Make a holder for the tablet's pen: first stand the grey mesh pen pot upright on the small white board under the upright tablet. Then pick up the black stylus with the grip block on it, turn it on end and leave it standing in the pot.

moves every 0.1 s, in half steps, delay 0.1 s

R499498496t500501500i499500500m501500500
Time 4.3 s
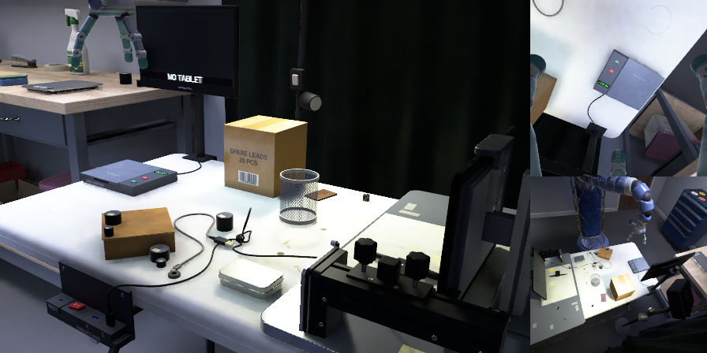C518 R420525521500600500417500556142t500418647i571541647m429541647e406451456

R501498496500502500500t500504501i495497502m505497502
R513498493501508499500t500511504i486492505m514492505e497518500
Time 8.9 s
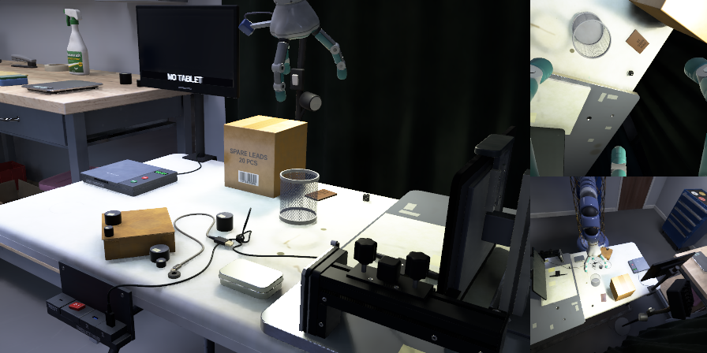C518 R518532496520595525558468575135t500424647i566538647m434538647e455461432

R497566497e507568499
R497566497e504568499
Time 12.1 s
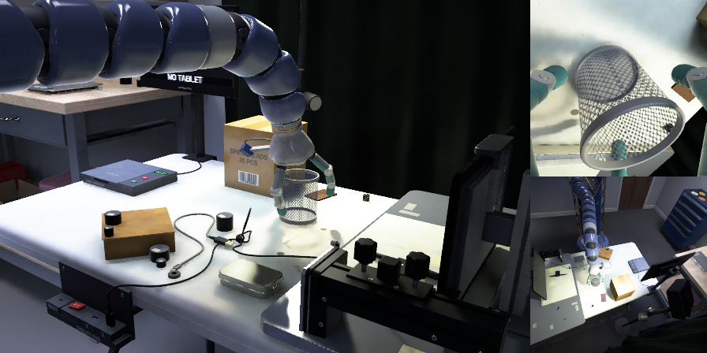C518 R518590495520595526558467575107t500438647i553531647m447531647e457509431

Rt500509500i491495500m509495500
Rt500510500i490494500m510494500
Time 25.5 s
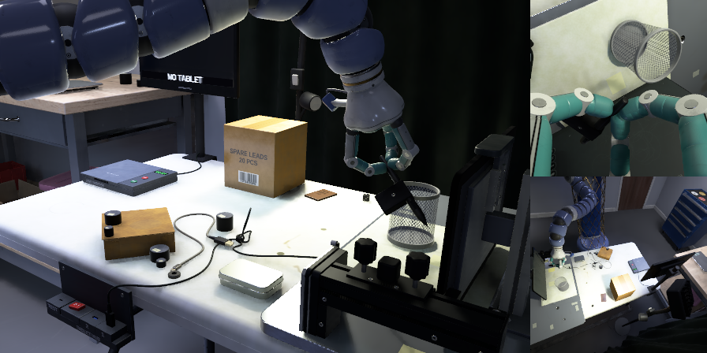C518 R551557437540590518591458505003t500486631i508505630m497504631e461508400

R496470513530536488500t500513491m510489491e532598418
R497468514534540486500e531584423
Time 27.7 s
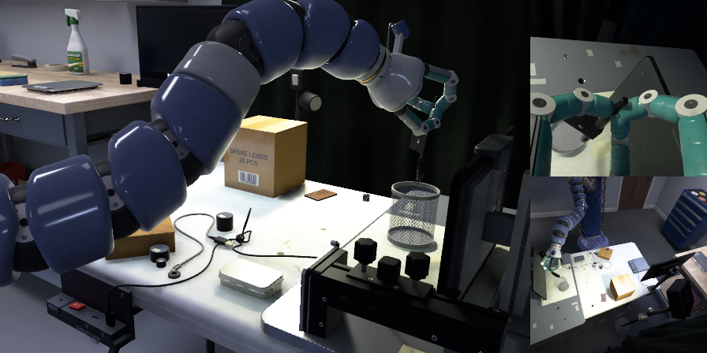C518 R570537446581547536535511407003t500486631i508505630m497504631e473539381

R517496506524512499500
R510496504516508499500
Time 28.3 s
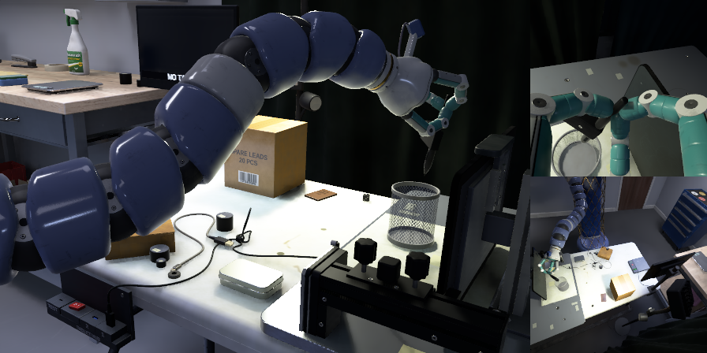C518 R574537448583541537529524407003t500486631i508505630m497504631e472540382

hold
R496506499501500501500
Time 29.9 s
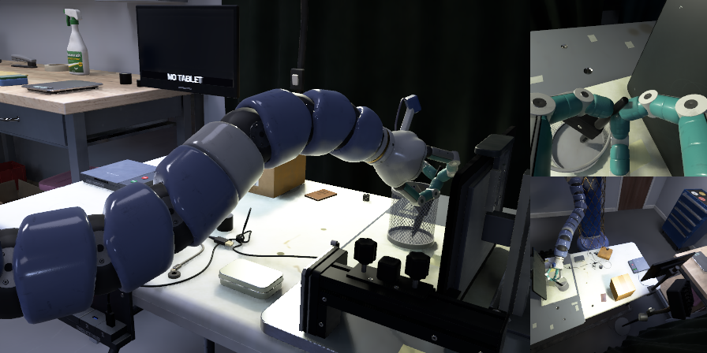C518 R573566447581546537527526407003t500486631i508505630m497504631e471556378

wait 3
R499494501
hold
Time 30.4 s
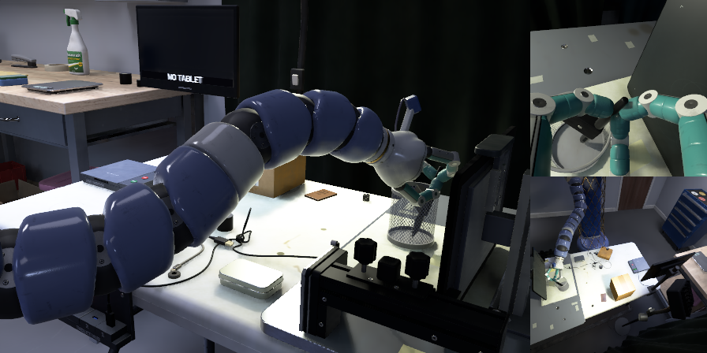C518 R574566447581546537527526407003t500486631i508505630m497504631e471556378

hold
hold
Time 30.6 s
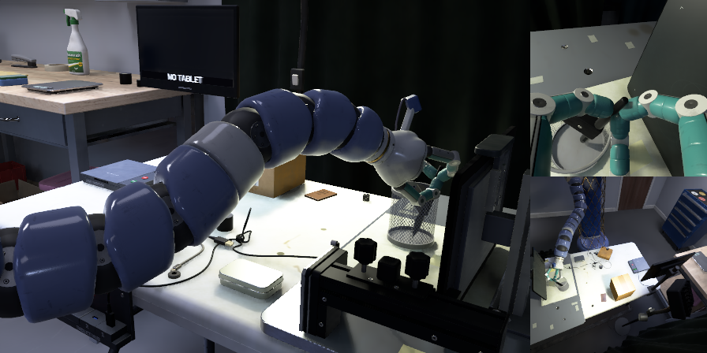C518 R574566447581546537527526407003t500486631i508505630m497504631e471556378

Rt500510492i490494492m505491495
Rt500504498i496498498m502497499
Rt500499500i501500500m499500500
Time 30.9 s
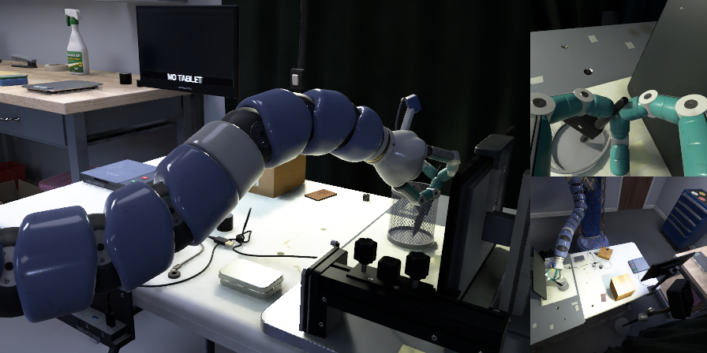C518 R574566447581546537527526407003t500486631i508505631m496504631e471556378

Rt500497500i503501500m497501500
Rt500495499i505502499m496502499
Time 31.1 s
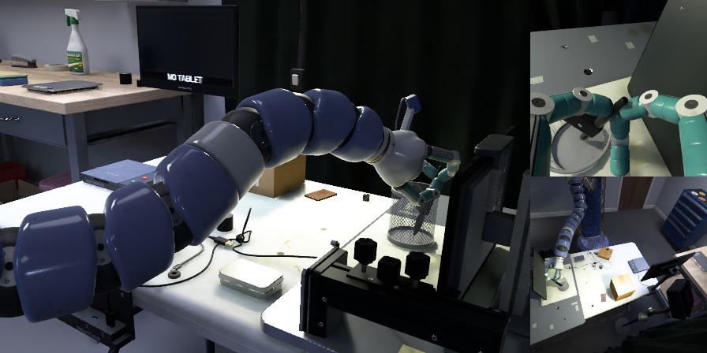C518 R574566447581546537527526407007t500484632i509506631m495505632e471556378

Rt500491501i507504501m486507500
Rt500492501i507504502m486507501
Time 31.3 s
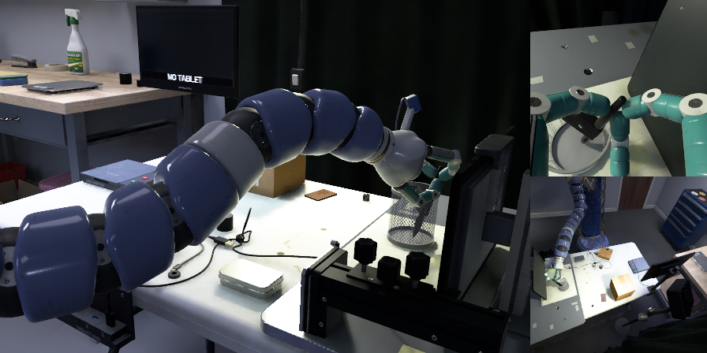C518 R574566447581546537527526407014t500480631i513507630m491507631e471556378

Rt500499501m490504501
Rm496501501
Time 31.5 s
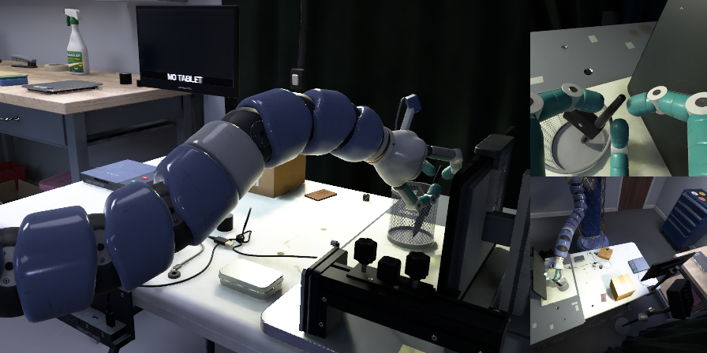C518 R574566447581546537527526407027t500476632i516510632m482511632e471556378

hold
R497496497t500499500i503502500m498501500
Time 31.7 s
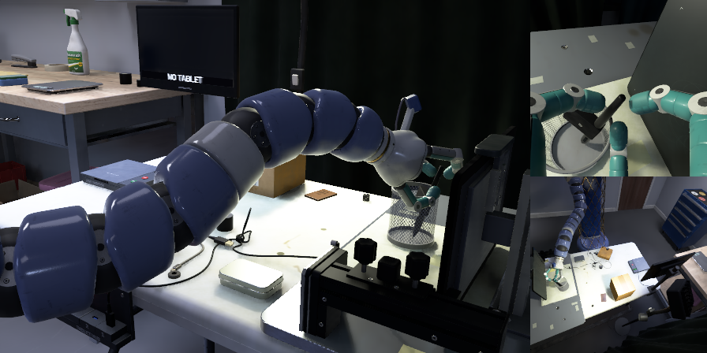C518 R574566447581546537527526407026t500479632i517510632m481511632e471556378

R493488493m498501500
R486478486t500495500i505503500m496503500
R468462476t500492500i507504500m493504500
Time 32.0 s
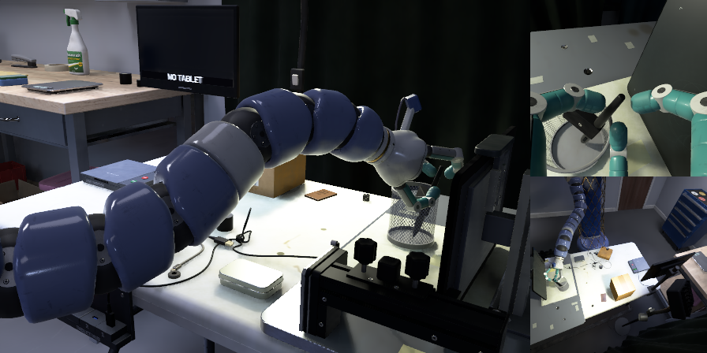C518 R573565446581546537527526407030t500477632i519511632m480511632e471556377

R451450467t500495500i505503500m496503500
R434444461t500492504i510506506m490505506
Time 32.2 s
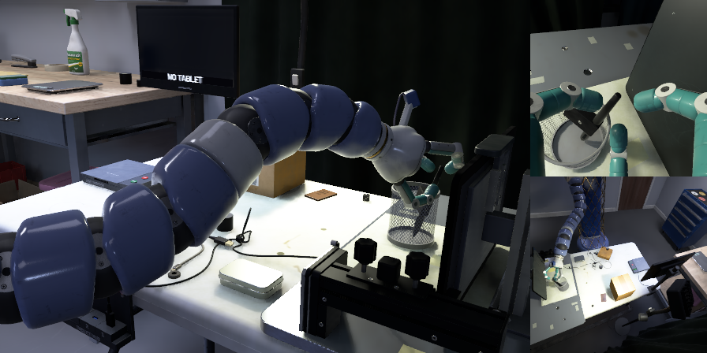C518 R571562444581546537527526407039t500472633i523514632m476514632e471555373

R424440465t500493504i507504505m493504505
R424444471t500490509i510506510m490506510
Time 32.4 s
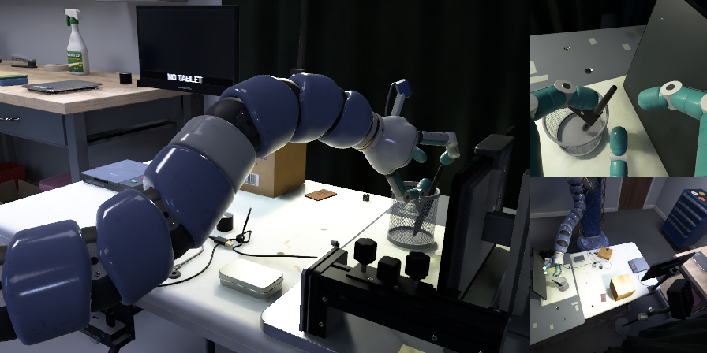C518 R565558441581546537527526407048t500469635i528516635m472516635e471554368

R431448478t500495505i505503505m495503505
R445460484t500493508i506503507m495503507
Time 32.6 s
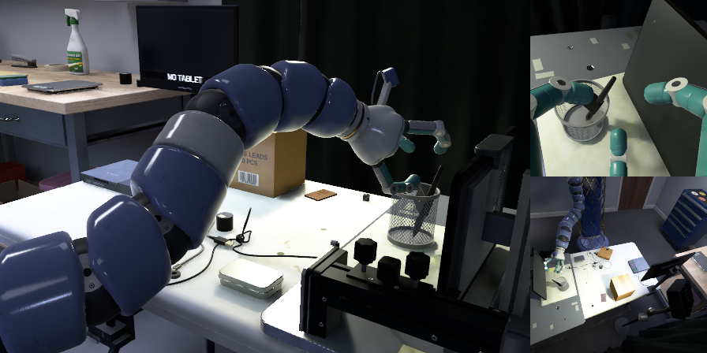C518 R559553439581546537528526407061t500462640i533520640m467519641e470553364

R461474488
R479486493i502501503m498501503
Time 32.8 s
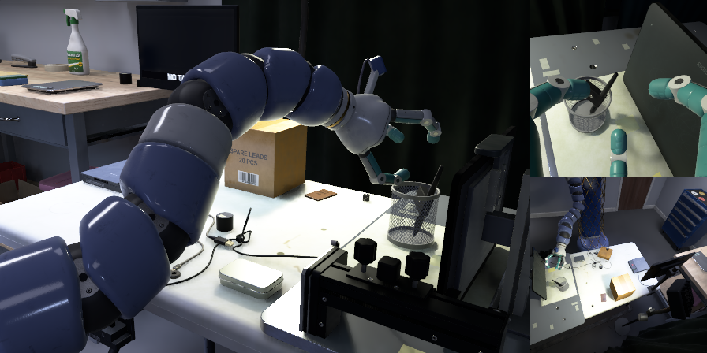C518 R555549438581546537528526408067t500459644i536521644m464521644e470552362

Re501488493
hold
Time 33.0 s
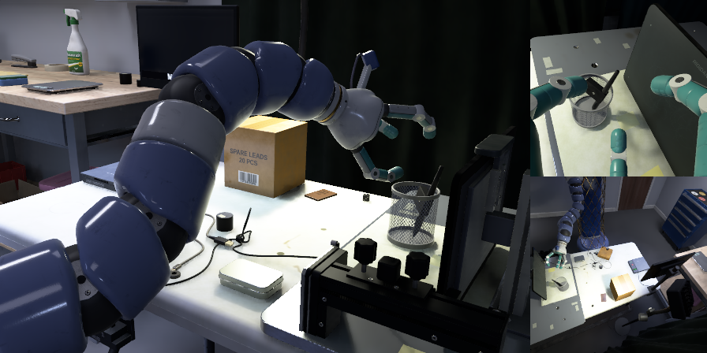C518 R553549438581546537528526407070t500457646i538522645m463522645e470551362

hold
hold
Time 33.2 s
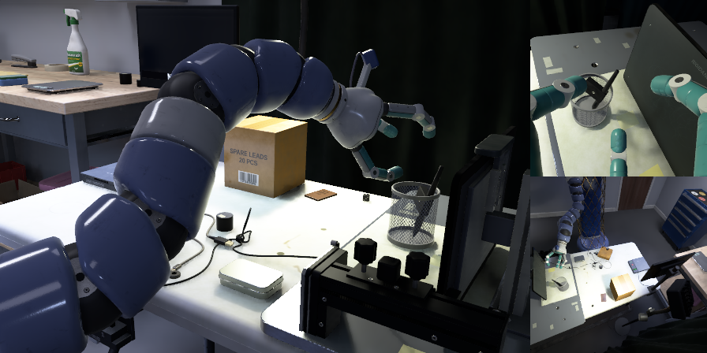C518 R553549437581546537527526407070t500457646i538522645m463522645e470551361

hold
hold
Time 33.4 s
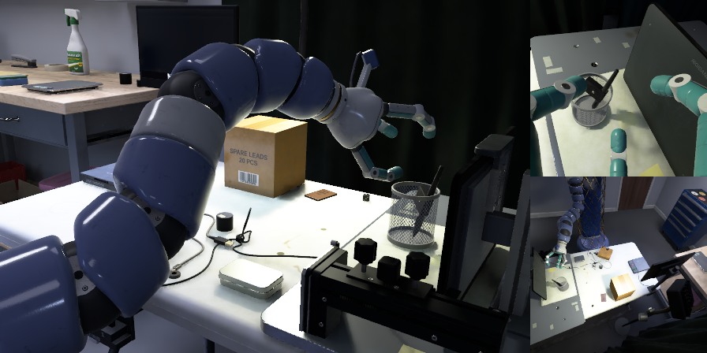C518 R553549437581546537527526407070t500457646i537522645m463522645e470550361

hold
hold
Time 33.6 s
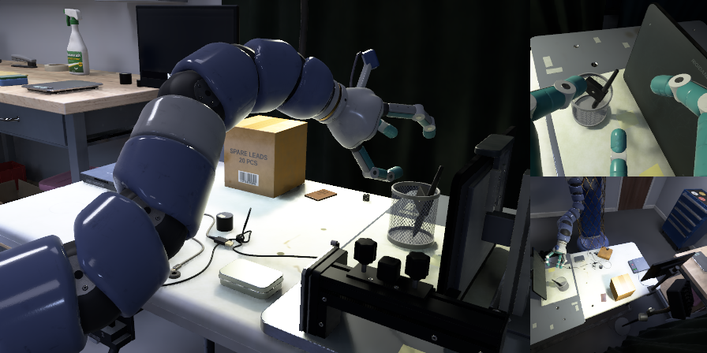C518 R553549437581546537527526407070t500457646i537522645m463522645e470550361

hold
hold
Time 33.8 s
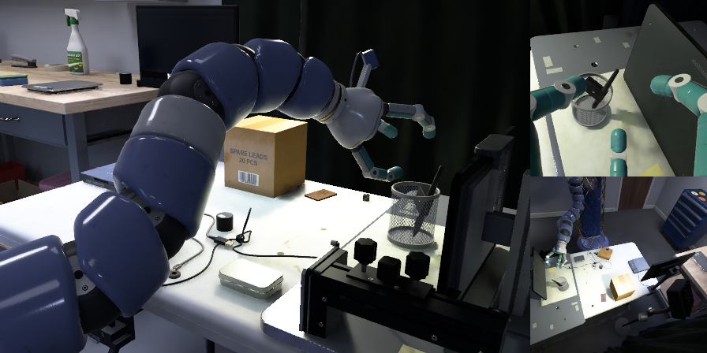C518 R553549437581546537527526407070t500457646i537522645m463522645e470550361

hold
hold
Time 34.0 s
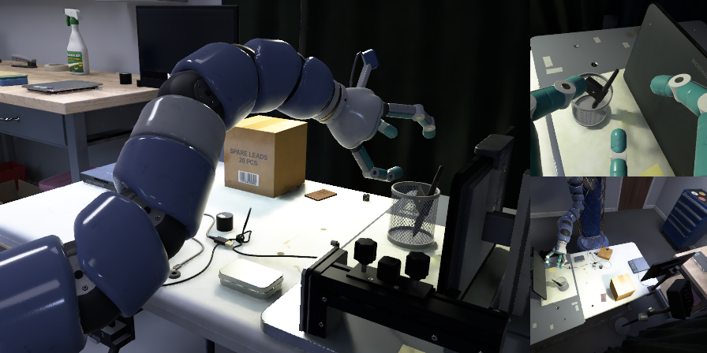C518 R553549437581546537527526407070t500457646i537522645m463522645e470550361

done
